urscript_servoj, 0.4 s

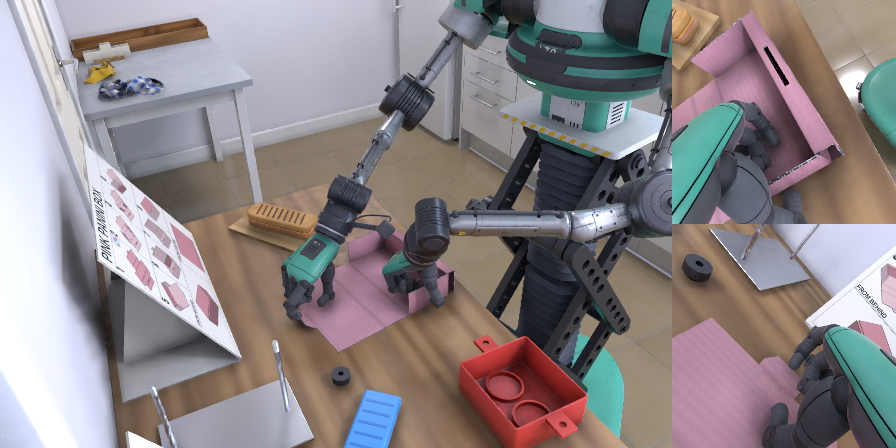R joints 43 12 -50 64 14 -44 33, 626 -32 7, 17 4 -98, 96 24 17, 23, tips 17 24 106, 15 79 110, 7 44 74, -10 40 66, -21 39 59. L joints 38 19 -45 77 61 -84 -55, 444 60 4, -9 20 -97, 4 98 20, 30, tips 16 -15 108, 16 -76 108, 6 -43 74, -10 -40 66, -21 -39 59. Torso joints 357. Base. Camera 959 660 690, -42 -72 -55, -83 54 -8
servoj([0.7456, 0.2017, -0.8813, 1.1112, 0.2402, -0.7743, 0.5713]) # right
rq_move(194) # right
set_thumb([0.017, 0.024, 0.106]) # right
set_index([0.015, 0.079, 0.110]) # right
set_middle([0.007, 0.044, 0.074]) # right
set_ring([-0.010, 0.040, 0.066]) # right
set_little([-0.021, 0.039, 0.059]) # right
servoj([0.6660, 0.3332, -0.7805, 1.3479, 1.0731, -1.4656, -0.9659]) # left
rq_move(175) # left
set_thumb([0.016, -0.015, 0.108]) # left
set_index([0.016, -0.076, 0.108]) # left
set_middle([0.006, -0.043, 0.074]) # left
set_ring([-0.010, -0.040, 0.066]) # left
set_little([-0.021, -0.039, 0.059]) # left
set_torso([0.357])
set_base([0.000, 0.000, 0.0000])

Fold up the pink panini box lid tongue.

servoj([0.7603, 0.1978, -0.8844, 1.1302, 0.3333, -0.9131, 0.5178]) # right
rq_move(255) # right
set_thumb([0.018, 0.031, 0.104]) # right
set_index([0.018, 0.065, 0.104]) # right
set_middle([0.007, 0.044, 0.071]) # right
set_ring([-0.010, 0.040, 0.063]) # right
set_little([-0.021, 0.039, 0.057]) # right
servoj([0.6692, 0.3252, -0.7935, 1.3288, 1.0547, -1.4603, -0.9604]) # left
rq_move(153) # left
set_thumb([0.016, -0.015, 0.109]) # left
set_index([0.012, -0.092, 0.112]) # left
set_middle([0.006, -0.044, 0.075]) # left
set_ring([-0.010, -0.041, 0.065]) # left
set_base([0.000, 0.000, -0.0002])
